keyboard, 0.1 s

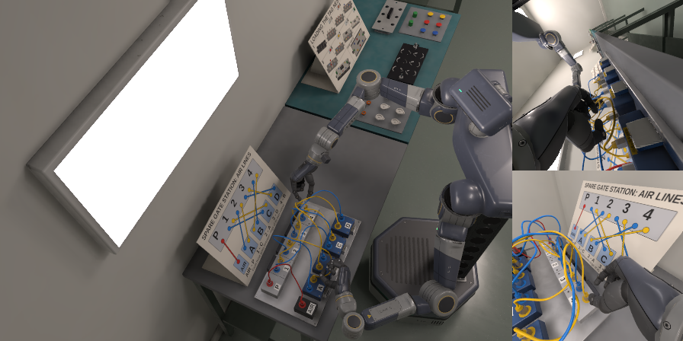R 19 1520 880, 8 82 -56, -99 0 -14, 9, tips 15 30 124, 16 64 125, 6 43 74, -10 40 66, -22 39 59. L 73 1546 614, -72 22 65, -65 12 -75, 4, tips 18 -33 106, 18 -61 107, 7 -43 70, -10 -40 63, -21 -39 57. Base. Camera 1633, -9 83 55, 99 11 0

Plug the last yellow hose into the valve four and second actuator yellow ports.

R> a3 r18 w10 L> d1 r10 s1 q2 z3 middle 0 0 2
